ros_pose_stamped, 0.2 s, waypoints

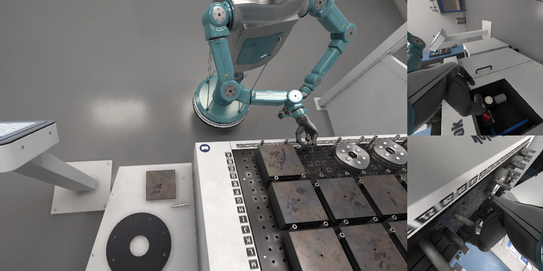R 686 -26 361, 79 -61 -2, 60 79 -12, 2, tips 18 34 106, 20 57 107, 6 45 63. L 458 163 117, 80 -17 -58, 21 98 0, 15, tips 17 -26 106, 17 -68 108, 6 -44 74. Base. Camera 797 -618 1217, -32 21 -92, 33 94 10
right_pose: {position: {x: 0.6856, y: -0.0263, z: 0.3609}, orientation: {x: 0.188, y: 0.690, z: -0.263, w: 0.648}}
right_gripper: {position: 0.0018}
right_thumb: {thumb_x: 0.0184, thumb_y: 0.0340, thumb_z: 0.1064}
right_index: {index_x: 0.0196, index_y: 0.0570, index_z: 0.1074}
right_middle: {middle_x: 0.0065, middle_y: 0.0447, middle_z: 0.0627}
left_pose: {position: {x: 0.4580, y: 0.1635, z: 0.1169}, orientation: {x: 0.094, y: 0.882, z: -0.050, w: 0.458}}
left_gripper: {position: 0.0151}
left_thumb: {thumb_x: 0.0168, thumb_y: -0.0258, thumb_z: 0.1061}
left_index: {index_x: 0.0173, index_y: -0.0682, index_z: 0.1076}
left_middle: {middle_x: 0.0063, middle_y: -0.0436, middle_z: 0.0742}
base: {forward: 0.0000, left: 0.0000, turn_left: 0.000}

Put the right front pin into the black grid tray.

right_pose: {position: {x: 0.6801, y: -0.0285, z: 0.3601}, orientation: {x: 0.207, y: 0.665, z: -0.232, w: 0.679}}
right_gripper: {position: 0.0000}
right_thumb: {thumb_x: 0.0189, thumb_y: 0.0417, thumb_z: 0.1030}
right_index: {index_x: 0.0205, index_y: 0.0489, index_z: 0.1023}
left_pose: {position: {x: 0.4582, y: 0.1634, z: 0.1170}, orientation: {x: 0.094, y: 0.883, z: -0.050, w: 0.458}}
left_gripper: {position: 0.0157}
left_thumb: {thumb_x: 0.0165, thumb_y: -0.0249, thumb_z: 0.1065}
left_index: {index_x: 0.0176, index_y: -0.0673, index_z: 0.1076}
left_middle: {middle_x: 0.0063, middle_y: -0.0437, middle_z: 0.0735}
base: {forward: 0.0000, left: -0.0001, turn_left: 0.000}
